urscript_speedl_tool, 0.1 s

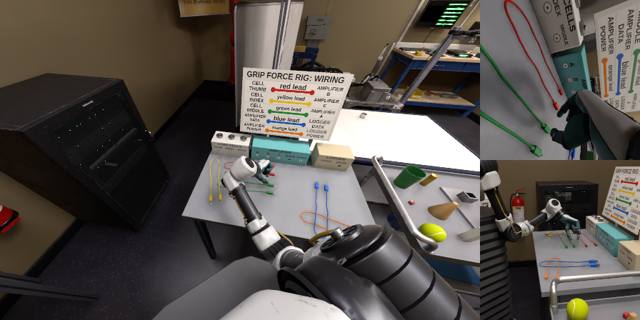R 129 602 471, 57 82 -9, 17 0 99, 13, tips 15 27 124, 15 67 125, 6 44 74, -10 41 66, -22 39 59. Base. Camera 650, 0 71 70, 100 -1 0

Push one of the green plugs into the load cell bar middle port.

speedl(in_tool([0.006, -0.018, 0.065, 0.00, 0.00, 0.00]), a=5)
rq_move(220)
set_thumb([0.000, 0.000, 0.000])
set_index([0.000, 0.000, 0.000])
set_middle([0.000, 0.000, 0.000])
set_ring([0.000, 0.000, 0.000])
set_little([0.000, 0.000, 0.000])
set_base([0.000, 0.000, 0.00])
